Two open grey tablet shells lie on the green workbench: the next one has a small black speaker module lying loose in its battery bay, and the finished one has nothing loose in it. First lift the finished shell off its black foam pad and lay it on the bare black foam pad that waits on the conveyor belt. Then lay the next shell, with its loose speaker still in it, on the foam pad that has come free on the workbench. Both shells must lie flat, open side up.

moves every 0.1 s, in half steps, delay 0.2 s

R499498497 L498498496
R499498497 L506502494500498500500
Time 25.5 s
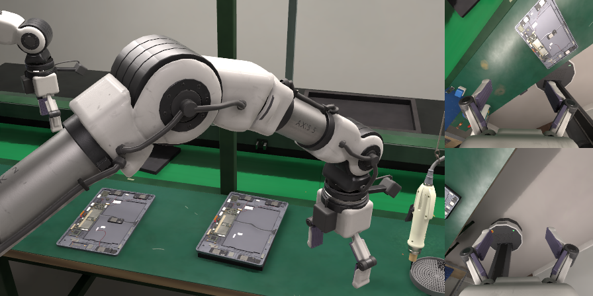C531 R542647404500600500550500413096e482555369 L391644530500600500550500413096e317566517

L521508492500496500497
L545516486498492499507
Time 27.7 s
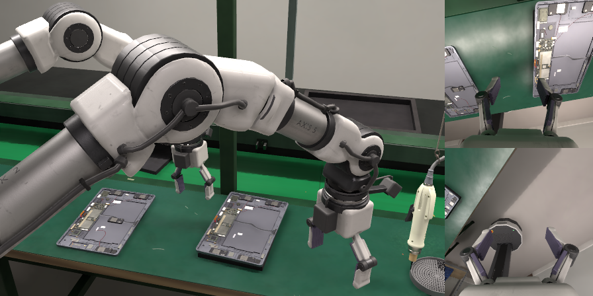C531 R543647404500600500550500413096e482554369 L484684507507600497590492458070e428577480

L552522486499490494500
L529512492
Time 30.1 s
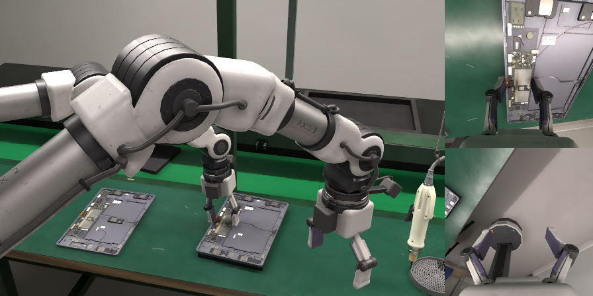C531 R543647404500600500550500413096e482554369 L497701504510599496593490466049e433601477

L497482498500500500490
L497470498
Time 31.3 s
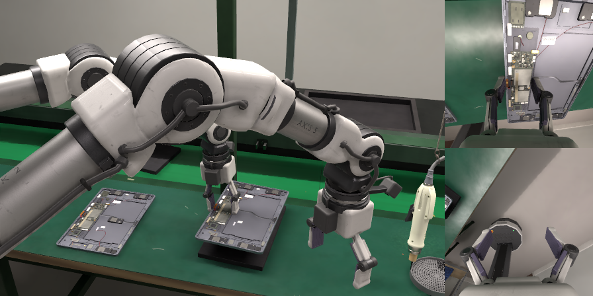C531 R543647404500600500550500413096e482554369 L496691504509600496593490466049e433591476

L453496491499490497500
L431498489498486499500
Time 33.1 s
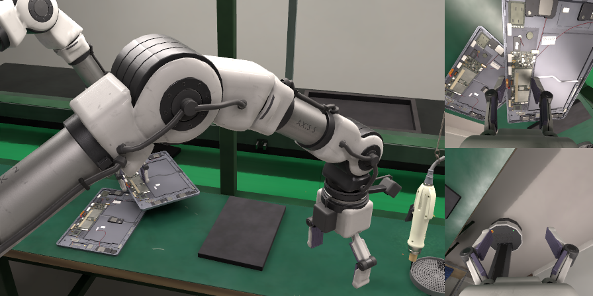C531 R542647404500600500550500413096e482555369 L435692539509599504586490550049e395571511

L466510602504464500500
L468512603503464499500
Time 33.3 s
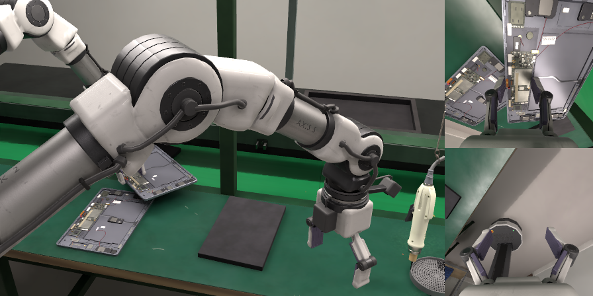C531 R542647404500600500550500413096e482555369 L432693550509600505579490561049e392575515

L469510604502464501500
L469510601503464502500
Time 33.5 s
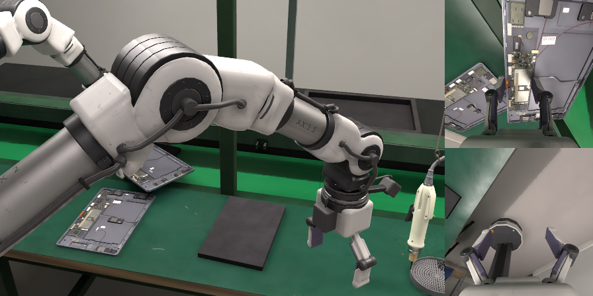C531 R542647404500600500550500413096e482555369 L429694560508600506570490571049e389580518

L470508595504466500500
L472508589504468500500
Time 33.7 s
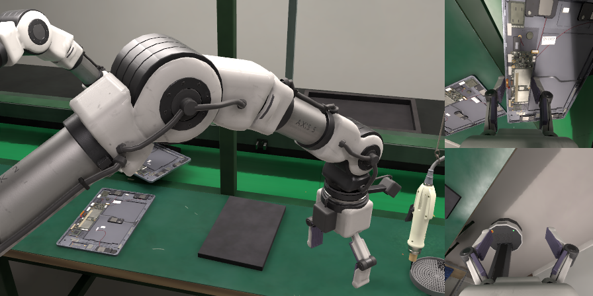C531 R542647404500600500550500413096e482554369 L426696571506600506560491579049e389587519

L478510571504474500500
L485514550503482499500
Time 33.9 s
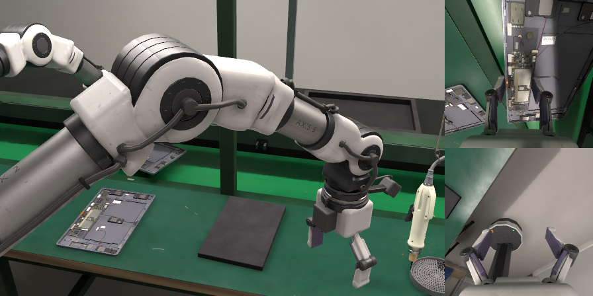C531 R542647404500600500550500413096e482554369 L423697581505600507550491586049e388596520

L490516527503490499500
L494516510
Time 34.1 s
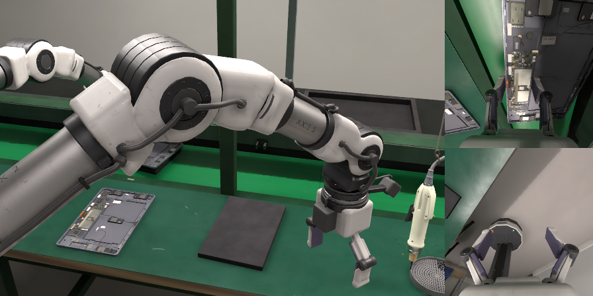C531 R542647404500600500550500413096e482554369 L421699587504600508544491589049e388604520

L497514501
L498510496
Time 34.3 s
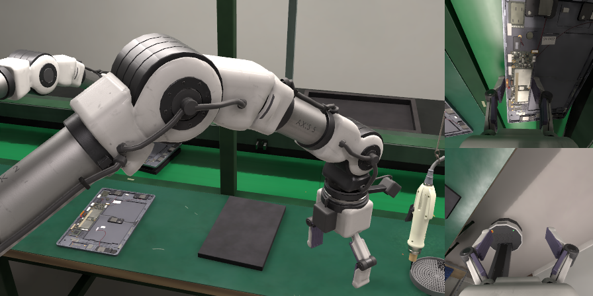C531 R542647404500600500550500413096e482554369 L421701588504600508542491590049e388609520

L499504494
hold
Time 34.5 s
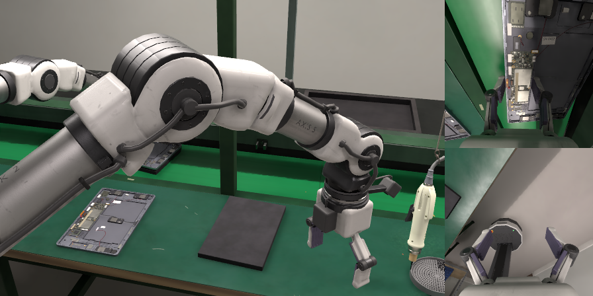C531 R542647404500600500550500413096e482554369 L421703588504600509543490590049e388611520

hold
hold
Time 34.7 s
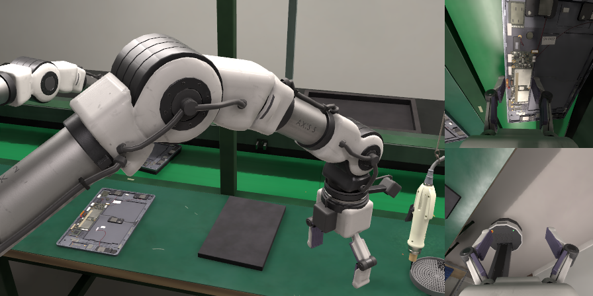C531 R542647404500600500550500413096e482555369 L421703588504599509542490590049e389612520

hold
L496496495500500500515
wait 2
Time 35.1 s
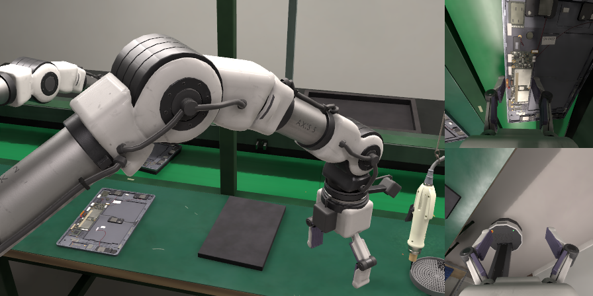C531 R542647404500600500550500413096e482555369 L421703588504599509542490590049e389612520

L499496494
L499494494
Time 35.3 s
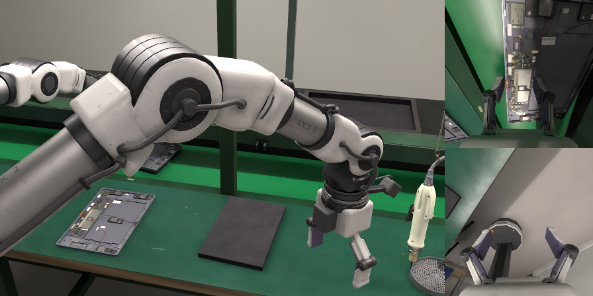C531 R542647404500600500550500413096e482555369 L421703589504599509542490590065e388612520

L497486493
L496476491
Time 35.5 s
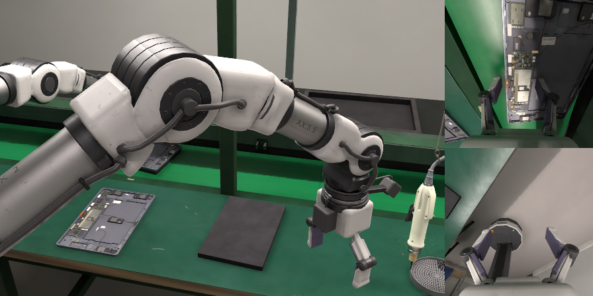C531 R542647404500600500550500413096e482555369 L421703589504599509542490590065e389612520

L496464483502506501500
L494456472502512501500
